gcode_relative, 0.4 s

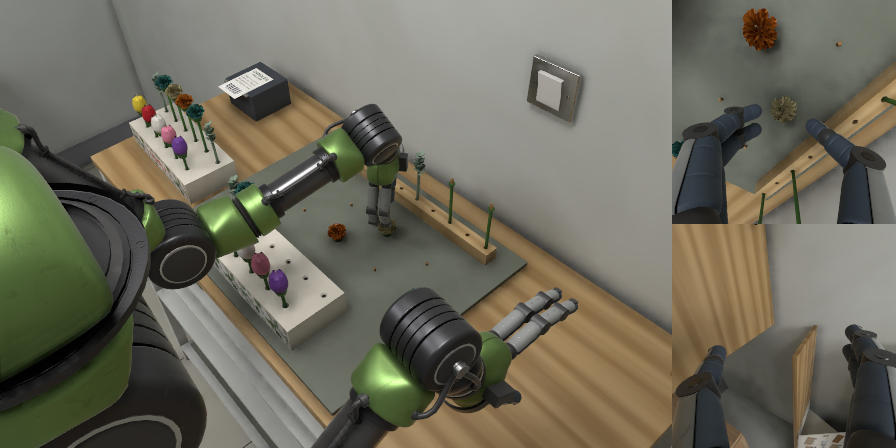R 521 -258 234, 88 -6 -47, 47 4 88, 126, tips 0 -75 146, 12 74 147, -12 74 147. L 660 179 81, 0 0 -100, 82 58 0, 48, tips 0 33 145, 12 -32 147, -12 -32 146. Base. Camera 103 -487 909, 39 59 -70, 78 -62 -8

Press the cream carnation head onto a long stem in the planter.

T2 G91 G1 X1.4 Y1.0 Z-26.9 A0.0 B0.0 C0.0 S48.9
